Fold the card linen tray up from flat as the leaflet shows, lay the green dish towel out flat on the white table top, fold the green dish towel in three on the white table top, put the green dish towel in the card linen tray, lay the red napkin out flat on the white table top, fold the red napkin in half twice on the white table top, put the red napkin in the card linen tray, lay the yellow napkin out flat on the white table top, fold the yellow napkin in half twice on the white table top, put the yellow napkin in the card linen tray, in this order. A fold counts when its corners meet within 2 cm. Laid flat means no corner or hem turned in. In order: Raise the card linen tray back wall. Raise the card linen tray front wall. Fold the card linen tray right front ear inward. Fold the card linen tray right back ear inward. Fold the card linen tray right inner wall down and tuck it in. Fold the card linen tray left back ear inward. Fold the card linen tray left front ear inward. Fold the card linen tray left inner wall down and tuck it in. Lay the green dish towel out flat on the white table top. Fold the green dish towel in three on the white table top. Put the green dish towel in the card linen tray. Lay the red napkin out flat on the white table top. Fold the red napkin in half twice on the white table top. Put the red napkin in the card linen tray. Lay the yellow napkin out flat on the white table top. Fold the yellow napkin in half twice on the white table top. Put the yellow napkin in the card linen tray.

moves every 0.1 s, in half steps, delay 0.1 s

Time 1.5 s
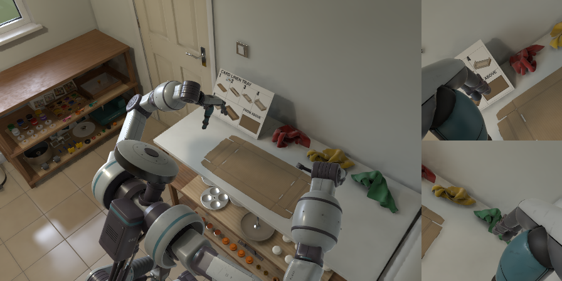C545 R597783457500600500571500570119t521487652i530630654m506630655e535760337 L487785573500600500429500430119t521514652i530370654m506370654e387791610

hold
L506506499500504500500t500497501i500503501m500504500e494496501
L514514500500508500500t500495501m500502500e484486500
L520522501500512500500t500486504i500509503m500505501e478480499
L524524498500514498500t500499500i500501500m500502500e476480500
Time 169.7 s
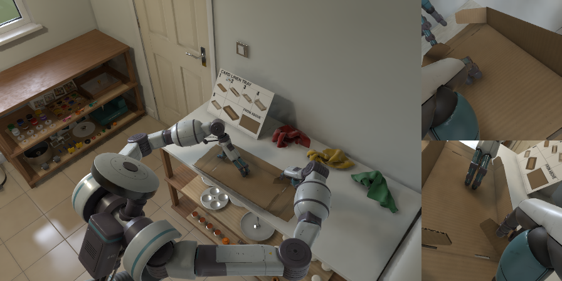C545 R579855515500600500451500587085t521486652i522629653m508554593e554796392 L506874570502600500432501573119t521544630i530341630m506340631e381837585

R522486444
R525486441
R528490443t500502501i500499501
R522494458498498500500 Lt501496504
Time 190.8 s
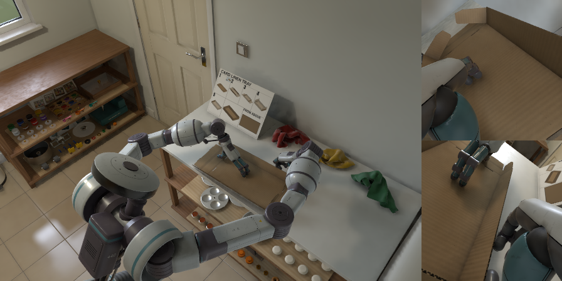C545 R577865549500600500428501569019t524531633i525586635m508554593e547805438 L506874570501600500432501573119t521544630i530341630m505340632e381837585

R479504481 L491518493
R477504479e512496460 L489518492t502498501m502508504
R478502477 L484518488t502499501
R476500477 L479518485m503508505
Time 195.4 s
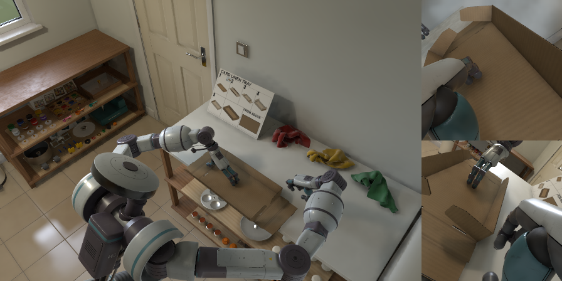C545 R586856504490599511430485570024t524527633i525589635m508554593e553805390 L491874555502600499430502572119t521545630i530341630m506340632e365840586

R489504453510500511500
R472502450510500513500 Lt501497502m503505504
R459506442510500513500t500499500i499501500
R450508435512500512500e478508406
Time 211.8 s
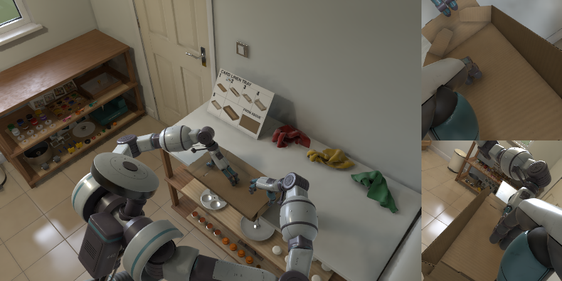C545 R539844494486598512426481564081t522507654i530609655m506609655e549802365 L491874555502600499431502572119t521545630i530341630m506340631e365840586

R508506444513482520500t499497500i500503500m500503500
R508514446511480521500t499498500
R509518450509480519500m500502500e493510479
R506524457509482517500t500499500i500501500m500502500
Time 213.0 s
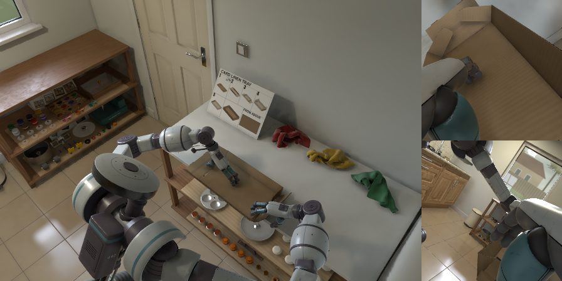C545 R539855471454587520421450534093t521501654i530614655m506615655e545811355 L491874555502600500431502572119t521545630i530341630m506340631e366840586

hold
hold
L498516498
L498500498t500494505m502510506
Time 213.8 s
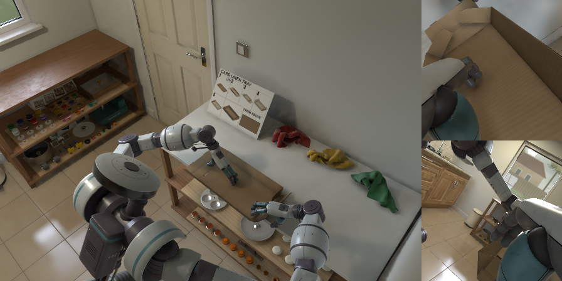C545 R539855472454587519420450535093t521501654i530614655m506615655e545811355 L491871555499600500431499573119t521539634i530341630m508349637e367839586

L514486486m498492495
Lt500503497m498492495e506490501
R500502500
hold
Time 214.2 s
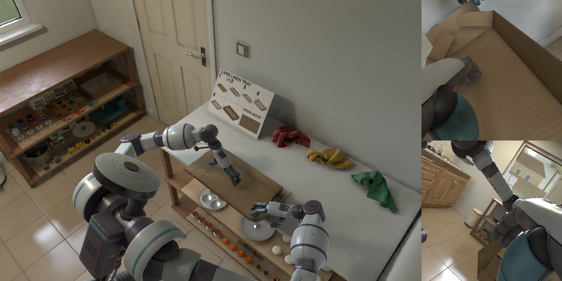C545 R539855472454587519421450535093t521501654i530614655m506615655e545811355 L493869552498600501432498573119t521544630i530341630m506341632e371837587

L500500498
L510498488497500496500
L519496477495498493500
L524494470493498493500
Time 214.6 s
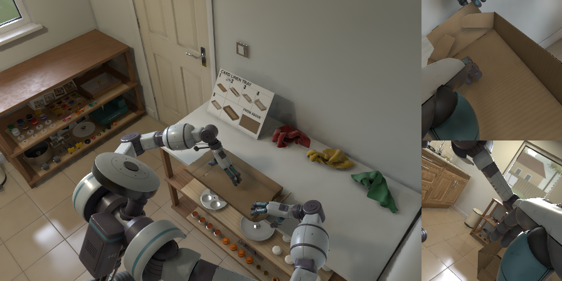C545 R539855472454587519421450535093t521501654i530614655m506615655e545811355 L494868551500600500432500573119t521544630i530341630m506340631e371837587

L525492468491500493500
L529492465491500491500
L530492461490498489500
L534490460490498489500
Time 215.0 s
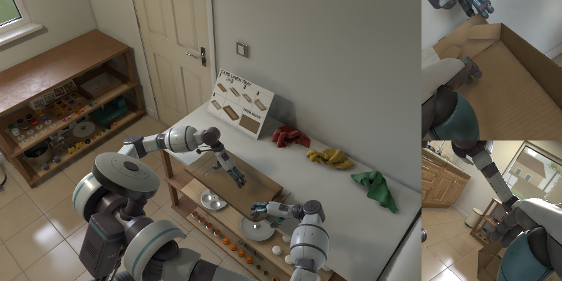C545 R539855472454587519420450535093t521501654i530614655m506615655e545811355 L500867544505600494431508572119t521544630i530341630m506340631e374840585

L538490460488498488500
L542490455488498488500e522520487
L541492451488498488500e522520487
L545490451488500486500e528522484
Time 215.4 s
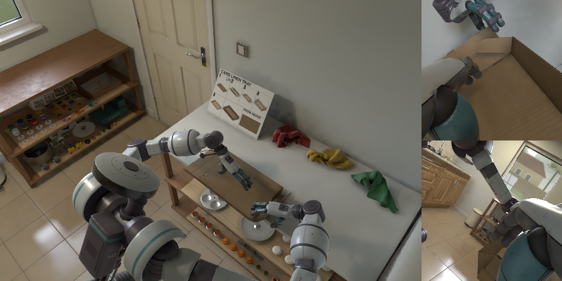C545 R539855472454587519420450535093t521501654i530614655m506615655e545811355 L509864535513598486431519570119t521544630i530341630m506340631e379845582

L547492450488500486500
L549490452488498488500
L547494452488498490500
L546494455490500489500
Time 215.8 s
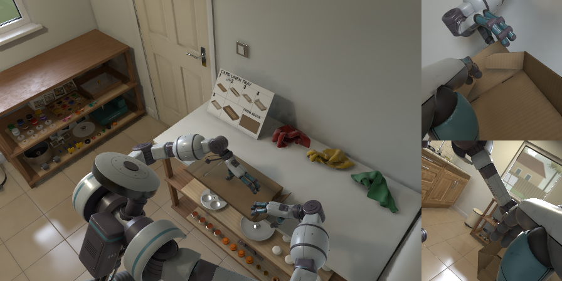C545 R539855472454587519420450535093t521501654i530614655m506615655e545811355 L519862524521595478433531567119t521544630i530341630m506340631e386849579

L542494457492500489500
L540496459495500491500
L540500459495500495500e536510484
L537506462e536504486
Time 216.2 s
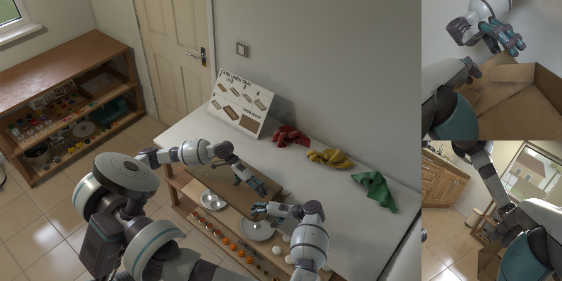C545 R539855472454587519420450535093t521501654i530614655m506615655e545811355 L528861515527592473435538566119t521544630i530341630m506340631e393854574

L533510467
L523516476502500502500
L512522486505500503500
L503516495505500503500
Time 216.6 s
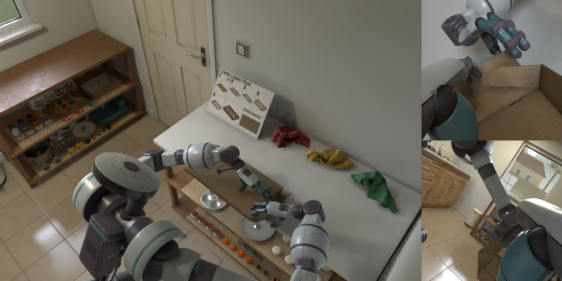C545 R539855472454587519420450535093t521501654i530614655m506615655e545811355 L534864509526593473435538566119t521544630i530341630m506340631e400854571

hold
hold
hold
L502508500502500502500
L502514500505500503500
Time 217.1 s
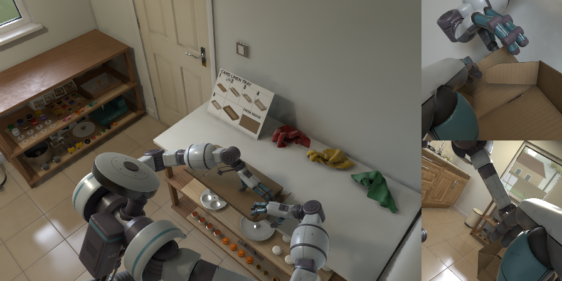C545 R539855472454587519420450535093t521501654i530614655m506615655e545811355 L534865509525594475434535567119t521544630i530341630m506340631e402854571

L502518498505500505500
L502518500505500505500t501500500
L504520499505500507500
L502522500507500507500
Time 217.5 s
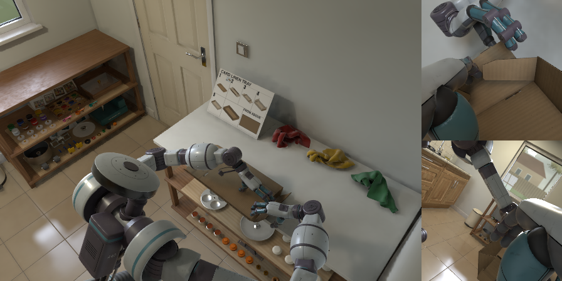C545 R539855472454587519420450535093t521501654i530614655m506615655e545811355 L534867508521596480433529568119t521545630i530341630m506340631e404852571

L502524498507500507500
L502524498507500507500
L502524498507500507500
L502526500507500507500t501500500
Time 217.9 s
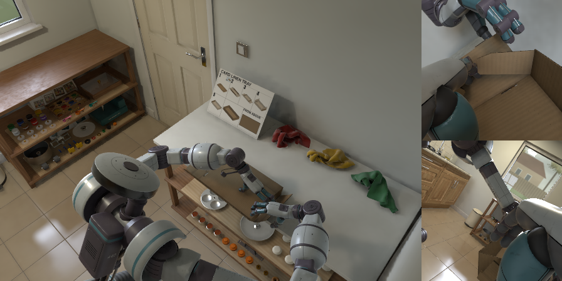C545 R539855472454587519420450535093t521501654i530614655m506615655e545811355 L534870508513598487431519570119t521545630i530341630m506339631e409848571

L500526500507500507500m500503502
L500526500507500507500m500502502
L498526500505500507500
L498528500507500509500t501499501i500500501m499504503
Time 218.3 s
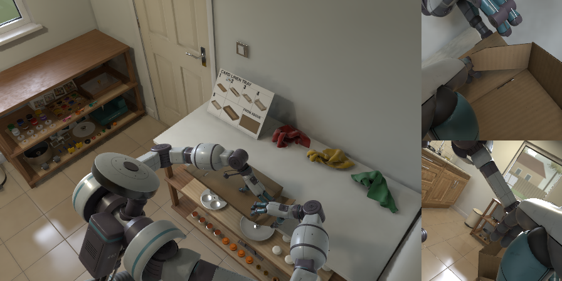C545 R539855471454587519421450535093t522501654i530614655m506615655e545811355 L535872508507600494430509571119t521545629i530340630m506337630e412845571

L498532500507500509500m499505503
Rt499502500 L498532500509500509500i502502502m498507504
L496534501512502510500i504503503e514488498
L496536501512502510500i505504503m497509505e514488498
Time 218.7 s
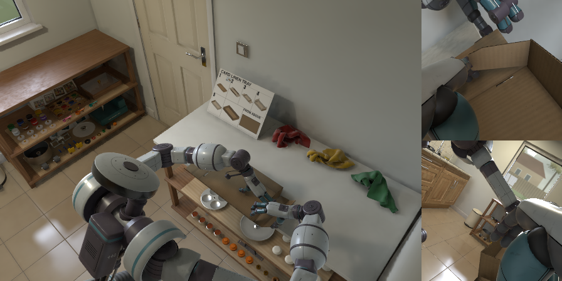C545 R539855472454587520421450535095t522499653i530614655m506615655e545811355 L535873508503600497429505570119t521545629i526338628m508335629e415844570

Rt499504500 Li506504504m496510506
Rt498505500 Lt500498501i507505504
Lt499498502i508505505m495511507
Rt498505500
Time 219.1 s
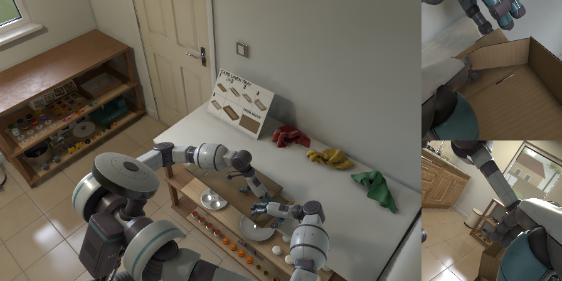C545 R539855472454587520421450535095t522499653i530614655m506615655e545811355 L535874508500600498428501570119t522545629i526338629m508336629e416842570

Li508505505m495511507
Rt498505500 Li508505504m496511507
Lt499497502m496511507
Li508504504m496511506
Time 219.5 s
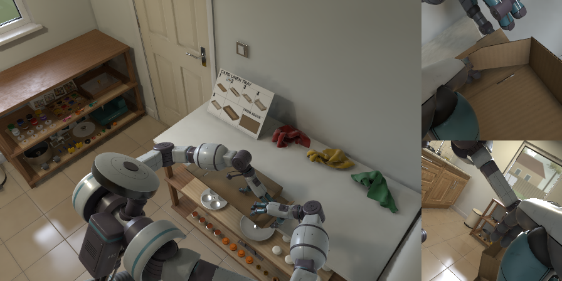C545 R539855472454587520421450535093t522501653i530614655m506615655e545811355 L535874508500600498428502569119t522545629i529340630m506338631e416842570

Lt498497502
hold
R499498506 Lm497511505
R496496511t498504501
R492496511 Lt498496502
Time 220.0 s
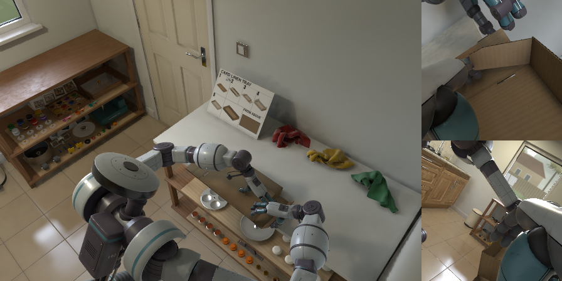C545 R539855472454587520421450535093t522501653i530614655m506615655e545811355 L535874508500600498428502569119t522545629i530340631m505339631e416842570

R492498511
R492498511 Lt498496503
R494498513t497504500
R494498513 Li505504502
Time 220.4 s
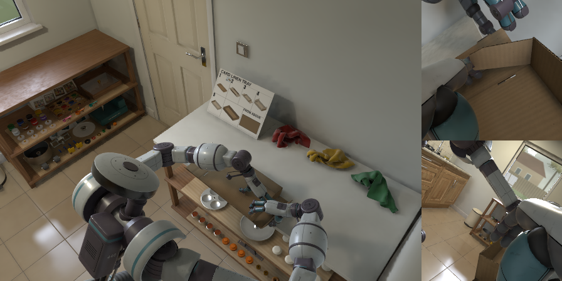C545 R537854473454587519420450535093t522501654i530614655m506615655e545811356 L535874508501600498428502569119t521545629i531340631m505341631e416842570

R494498513 Lm497508505
R492498513 L494530499
R492498513 Lm498508505
R492500511t496503500 Lt500496503i504502502
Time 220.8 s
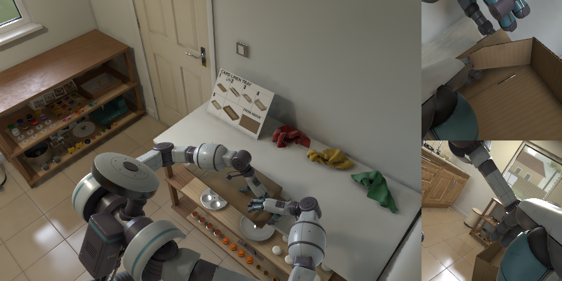C545 R535853475454587519420451535092t522502653i530614655m506615655e546811357 L535874508501600498428502569119t521545629i531342631m505341631e416842570

R492500511
R492502511 Lt500495503i504501502m498508505
R494504513 Lm498507505
R494504513
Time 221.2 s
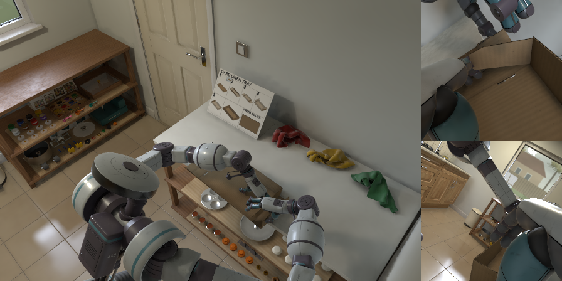C545 R534853477454587519420451535093t521502653i530614655m506615655e546811358 L535874508501600498428502569119t521545629i531341631m505341631e416842570

R494504511 Lt500496503
R495504509t496504500 Li503503503m499507505
R502502502500500500500 L502502502500500500500
R504504501t495506501
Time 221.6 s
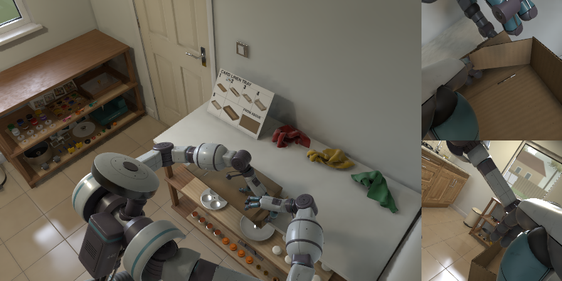C545 R532853478455587519420451535095t522499653i530614655m506615655e546812358 L535874508501600498428502569119t521544630i531340630m505340632e416842570

Rt496506501 Lm499505502
Rt497504500 Li499500499m499502500
Lt501498502i498499499m500501500
Rt498503500 Li498499498m500500499
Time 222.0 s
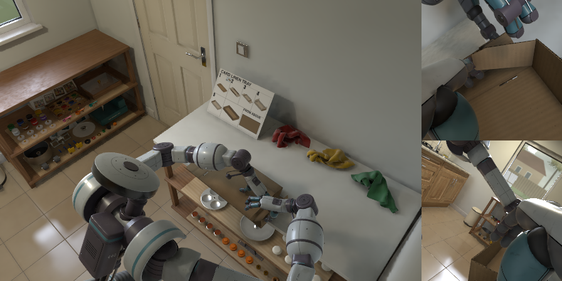C545 R533853478455587519420451536091t520503654i530615655m506615655e546811358 L535873508502600497428503569119t521543631i533342633m504345635e415842570

R502504500502498502500 Lt501499501i498499498m501499499
R511506490502500502500t498502500 L498508498498500500500i498499499m501498499
R525510478t499502500 L496506499495500495500m501497499
R530512473500502502500 L492506499491500491500t501500500i500499500m501497499
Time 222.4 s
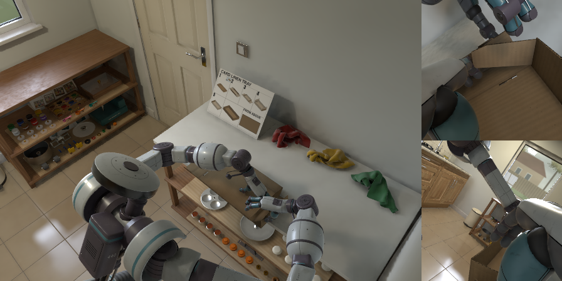C545 R534853477455587520420451535091t520503653i530615655m506615655e546812357 L535874508502600497428503569119t521543631i530341630m505343633e415842570

R527512478500504502500t500501500 L492504501488500490500
R524508484500504502500t501499500 L495498505486500486500m501498499
R524504488500506502500t502498500 L495490507481500483500
R523504492503506504500t502497500 L493482507479500479500t503500501
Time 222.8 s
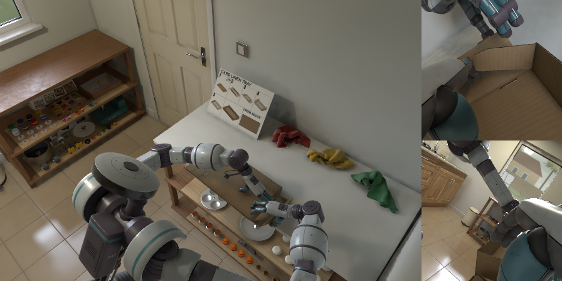C545 R539855472454586521422450537090t520504653i530615655m506615655e544812354 L535872508507599492429511569119t520544630i530340630m506340632e412845571

R520504499503508504500 L491474509478498477500
R520502509503512506500 L486468514476498475500
R523498517503516506500 L481464519476498475500
R523498521503518506500e500496498 L472476527481500483500t500500499e440526507
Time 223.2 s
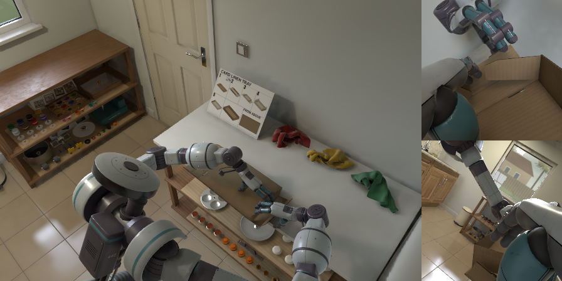C545 R544855472453585526426447541093t521501653i530615655m506615655e544812353 L533866509521596479431529566119t522544631i530340630m506340632e403852572

R522498527503518504500 L466490531t499501499
R521500531503518504500 L458500545498500498500
R517504534503516504500 L447506553503500504500
R515504532503514504500 L444506559505500507500
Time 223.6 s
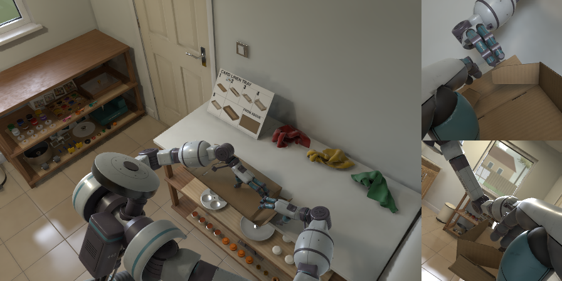C545 R548855478454582533433443549093t521501653i530615655m506615655e544813353 L527863516528592472434539564119t522544630i530340630m506339632e392855574

R513500530504512501500 L446508557508500511500
R512502524504512501500 L451512552512500514500e463470526
R509502521502510502500 L455514547515500516500e471464525
R509502517502508502500e501512504 L458518545515500516500e475468522
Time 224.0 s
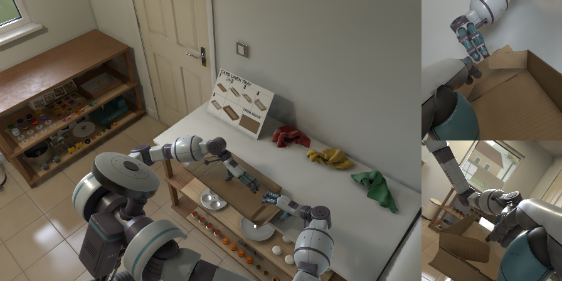C545 R551855485455581539439441553093t521501653i530615655m506615655e544814355 L516865527522595478431532565119t522545630i530340630m506339632e382851579

R508500515502506502500e499516504 L460520543515502516500
R506502513502506502500e498518500 L463522538512502514500
R504500512502506502500e496514501 L468520531512500512500
R500502510502506502500e496514501 L472524527512500512500
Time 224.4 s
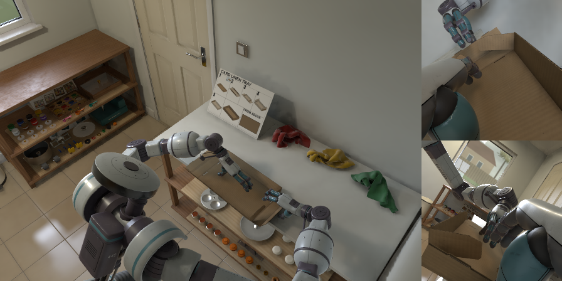C545 R553855488456580542443439555093t521501653i530615655m506615655e544817356 L507869537512598487429518568119t522545630i530340630m506339632e377845582

R500500510e496512501 L475518524512500512500
R497506509e500512502 L479528519510500511500
R499504508e501508504 L480528517507500509500
R499502504 L486524512505500507500
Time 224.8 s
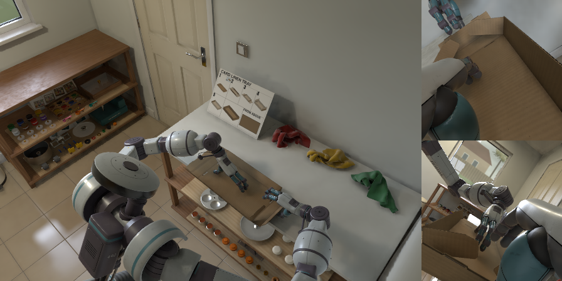C545 R553856490457579544445439556093t521501653i530615655m506615655e544820357 L501873542504600496428506569119t522545630i530340630m506339632e375842584

L493518507500500502500
Lt500499500
Lm499502501
Lt500499501m499503502
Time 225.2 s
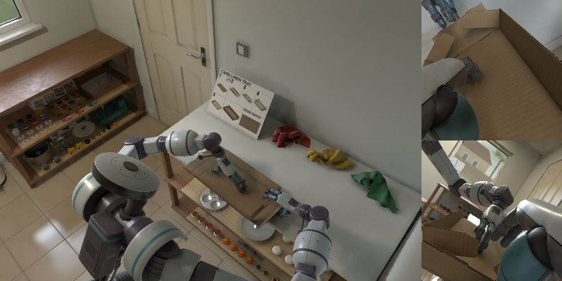C545 R553856490457579544445438556093t521501653i530615655m506615655e544820357 L500874543501600499428501569119t521545629i530340630m506338630e375841584

hold
Lm499504503
R500500502 Lt500498501
Lm500505503
hold
Lt501498501
Lm499506503
L498518502
L498524502m499507504
L498528502t501498502
R501502504
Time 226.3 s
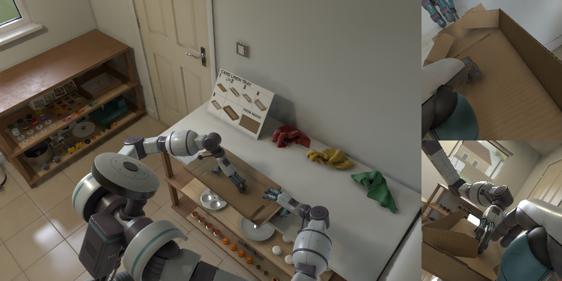C545 R553855490457579544444438556093t521501653i530615655m506615655e544820357 L500875543501600499428501570119t521545629i530340630m506338630e375841584

Lt501497502m500507505
L500526502m500508505
Lt501497502
L498526502
Lm500509505
hold
Lm500509506
Lt501496503m500510506
hold
R502504502
R500510502500502500500 Lt502496503
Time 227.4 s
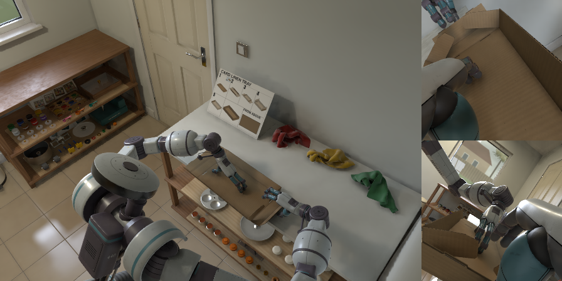C545 R552855490457579544444438556093t521501653i530615655m506615655e544820357 L500874543501600499428502570119t521545629i530340630m506338631e375842584

R499516504e495514497 Lm500511506
R497518505e496520499
R497518507498502500500e496518501
R497514509 Lt501495503m500512506
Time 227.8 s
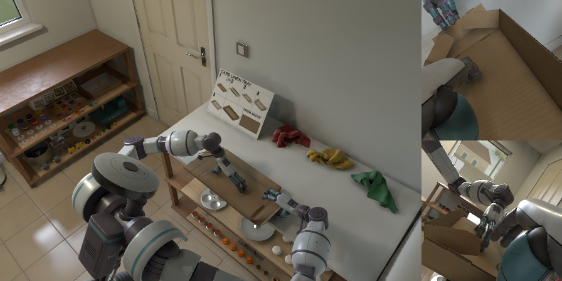C545 R552858490457579544445439556093t521501653i530615655m506615655e543822357 L500874543501600499428502570119t522545629i530340630m506338631e375842584

R495510509500502500500
R492510511
R488508516 Lt501495504
R485506521 Lm500512507
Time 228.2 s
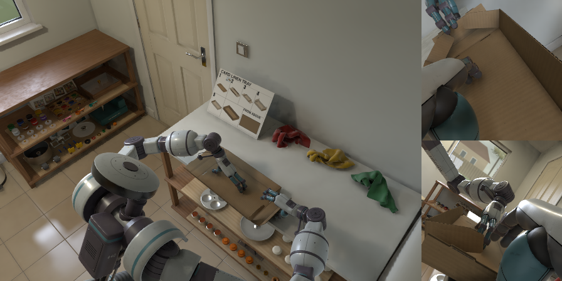C545 R550860492458579545446439557093t521501653i530615655m506615655e543824357 L500874543501600499428502570119t521545629i530340630m506338631e375842584

R485504521 Lm500513507
R485504519 Lt501494504
R486500516i500501500
R490492514502500502500t500504500i500498500m500499500
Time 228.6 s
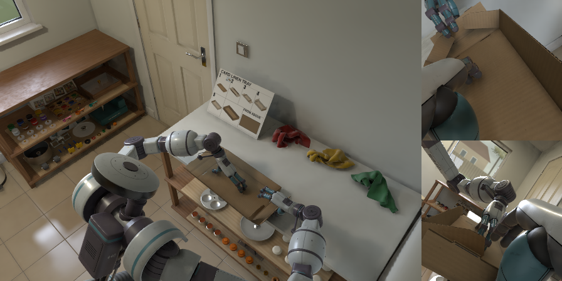C545 R547860495458579544446439558093t521501653i530615655m506615655e543825358 L500874543502600499428502570119t521545629i530340630m506339631e375842584

R494484513503500504500t500510501i500495501m500497500 Lm500514506
R496480511505500505500t501519501i500489501m500494500
R496482511505500505500t501520500i500488500m500493499
R496484511505500505500t501519499i500489500m500494499e498512502 Lt501493505
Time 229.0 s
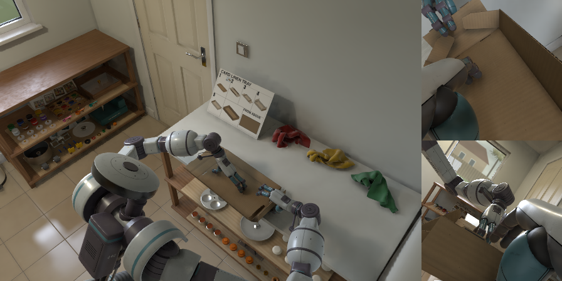C545 R545857497457578546447437556082t522508654i530609656m506612655e543826359 L500874543502600499428502570119t521545629i530340630m506340631e375842584

R494484511505500505500t499493499i500504499m499500500e497518505
R494486511505500505500t499487499m500502500e494522503
R493488509507500507500t499489499i500504499m500499500e494522503
R495494509507500507500t499495499i500501499m500499500e494524503
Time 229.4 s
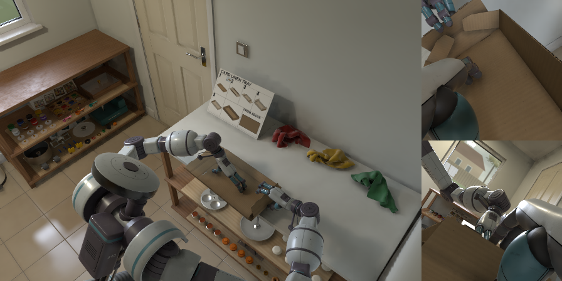C545 R544853499454574548449433554077t522510654i530606655m505608654e543828359 L500874543502600499428502570119t521545629i530340630m506340631e375842584

R496498511507500507500t500501500i500498500m500497500e493526505
R494498513507500507500t500508500i500498500m500499500e493526507
R496498511505500505500t500511501i500497500e493524507 Lm500511506
R497502507503500504500e497516505 Lt501492506m500511507
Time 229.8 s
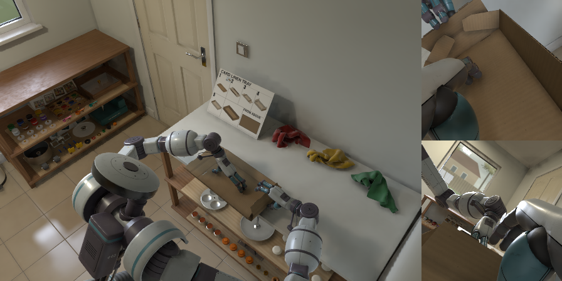C545 R542851500451570552452428551082t522503653i530606654m506606654e541833360 L500874543502600499428502570119t521545629i530340630m506341631e375842584

Rt500510500i500497500m500498500
hold
Rt500503500i500502500m500500501
Rm500501500 L498528502m500510506
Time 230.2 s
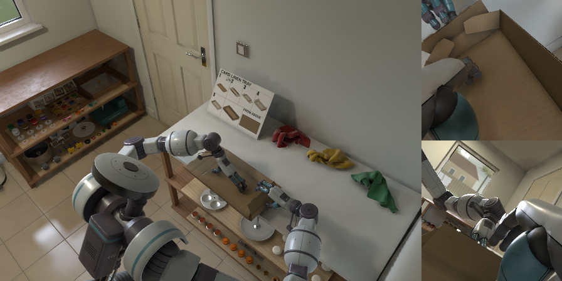C545 R542851501450569553453427550074t521509653i530602654m506605654e541835360 L500874543502600499428502570119t521545629i530340630m506340632e374842584

Rt500503500i500502500m500499500
R503502504502500502500t500505500m500499500 Lm500510505
R504504501503500504500t500502500i500498500m500498500e494518503 Lt501492506
R504504501503500506500t500507500i500496500e490526503
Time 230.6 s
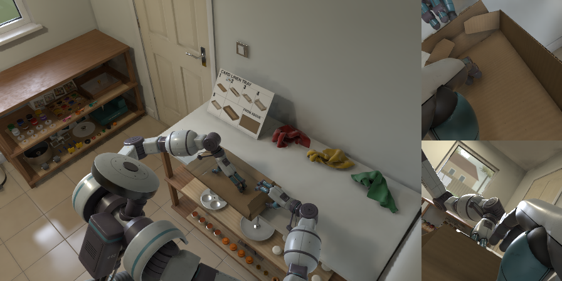C545 R542851501450568553453427549075t521509653i530605654m506605654e541835360 L500874543502600499428502570119t521545630i530340630m506340632e374842584

R504502501t500507500i500496500e490526503
R504502501505500503500t500508500i500496500m500498500e492522503
R504502499505500503500t500508500i500497500m500498500e492522503 Lm500509504
R504504499505500503500t500508500i500497500m500497500e492522503 Lt501491506
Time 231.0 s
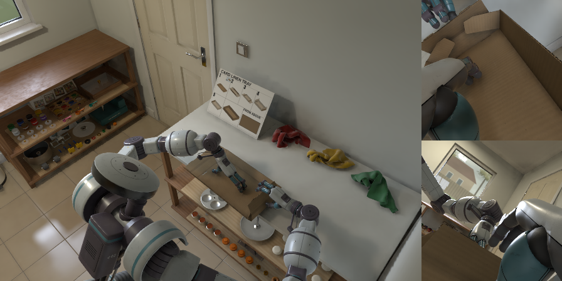C545 R543851500448566555455425548071t521511653i530600654m506603654e539840361 L500874543502600499428502570119t521545630i530340630m506340632e374842584

R504504501503500504500t500508500i500497500e491522505
R504504501503500504500m500497500e491522505
R504502501503500504500t501507500i500498500e491522505
R504504499503500504500i500498500m500497500e493522505
